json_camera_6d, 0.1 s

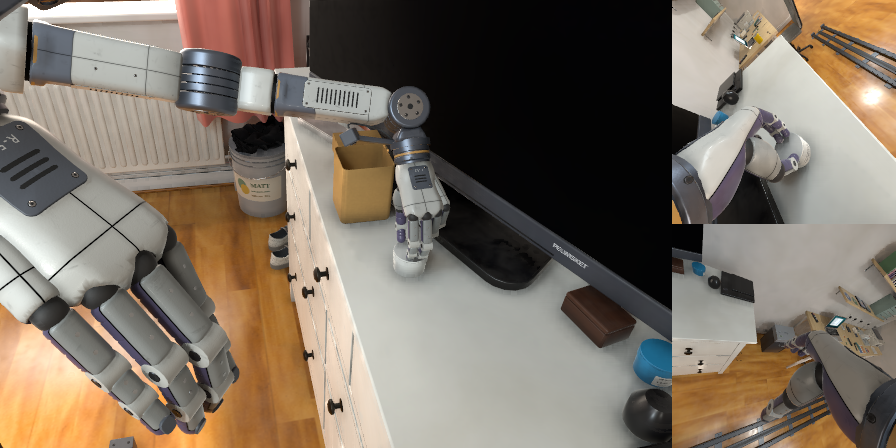R -119 67 310, -2 80 60, 93 24 -29, 96, tips 15 -12 123, 21 106 124, 4 106 125, -13 107 122, -28 104 102. L 125 32 924, -1 81 59, -24 -57 78, 30, tips 22 -28 122, 23 -75 125, 6 -72 125, -10 -41 64, -22 -39 58. Camera 634, 3 -80 -60
{"right": {"position": [-0.119, 0.067, 0.310], "rotation": [0.379, -0.554, 0.741, 0.925, 0.244, -0.290], "gripper": 0.096, "thumb": [0.015, -0.012, 0.123], "index": [0.021, 0.106, 0.124], "middle": [0.004, 0.106, 0.125], "ring": [-0.013, 0.107, 0.122], "little": [-0.028, 0.104, 0.102]}, "left": {"position": [0.125, 0.032, 0.924], "rotation": [-0.970, 0.138, -0.202, -0.244, -0.570, 0.785], "gripper": 0.030, "thumb": [0.022, -0.028, 0.122], "index": [0.023, -0.075, 0.125], "middle": [0.006, -0.072, 0.125], "ring": [-0.010, -0.041, 0.064], "little": [-0.022, -0.039, 0.058]}}

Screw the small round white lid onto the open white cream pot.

{"right": {"position": [-0.118, 0.070, 0.311], "rotation": [0.378, -0.553, 0.742, 0.925, 0.245, -0.289], "gripper": 0.096, "thumb": [0.015, -0.012, 0.123], "index": [0.021, 0.106, 0.124], "middle": [0.004, 0.106, 0.125], "ring": [-0.013, 0.107, 0.122], "little": [-0.028, 0.104, 0.102]}, "left": {"position": [0.118, 0.042, 0.935], "rotation": [-0.987, 0.074, -0.142, -0.158, -0.599, 0.785], "gripper": 0.026, "thumb": [0.016, -0.029, 0.123], "index": [0.023, -0.069, 0.124], "middle": [0.006, -0.069, 0.124], "ring": [-0.010, -0.041, 0.061], "little": [-0.021, -0.040, 0.056]}}
